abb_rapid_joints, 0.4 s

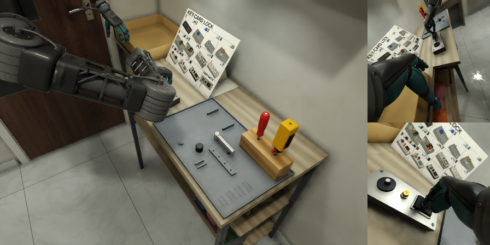R joints 61 30 -94 105 21 -71 80, 502 -29 74, 4 -3 -100, 99 14 4, 0, tips 13 43 123, 22 47 124, 4 48 124, -10 41 58. L joints 38 83 -57 101 115 -52 -64, 453 394 148, 0 0 -100, -42 91 0, 96, tips 15 12 123, 21 -106 124, 4 -106 125, -13 -107 122. Torso joints 418. Base. Camera 92 -871 783, 37 60 -71, 85 -53 -1
T_ROB_R: MoveAbsJ [61.0,29.8,-94.1,104.6,20.8,-71.1,80.2], vmax, fine, tool0;
T_ROB_R: g_MoveTo 0.0;
T_ROB_R: Set_thumb [13.1,43.0,123.1];
T_ROB_R: Set_index [22.4,47.4,124.1];
T_ROB_R: Set_middle [4.1,48.3,123.8];
T_ROB_R: Set_ring [-9.8,40.9,57.7];
T_ROB_L: MoveAbsJ [38.0,82.8,-56.6,100.7,115.4,-51.6,-64.2], vmax, fine, tool0;
T_ROB_L: g_MoveTo 96.0;
T_ROB_L: Set_thumb [15.1,12.1,123.1];
T_ROB_L: Set_index [21.1,-105.7,124.2];
T_ROB_L: Set_middle [4.0,-106.2,125.3];
T_ROB_L: Set_ring [-12.5,-106.9,121.6];
Set_torso [418.3];
Set_base [0.0,0.0,0.0];

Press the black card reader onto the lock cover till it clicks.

T_ROB_R: MoveAbsJ [62.5,30.9,-94.1,106.0,22.4,-70.3,80.1], vmax, fine, tool0;
T_ROB_R: g_MoveTo 45.9;
T_ROB_R: Set_thumb [15.3,14.2,123.8];
T_ROB_R: Set_index [24.0,76.5,125.6];
T_ROB_R: Set_middle [5.8,77.3,125.4];
T_ROB_R: Set_ring [-9.8,39.5,65.2];
T_ROB_L: Set_thumb [15.0,12.0,123.1];
Set_base [-0.1,0.0,0.0];
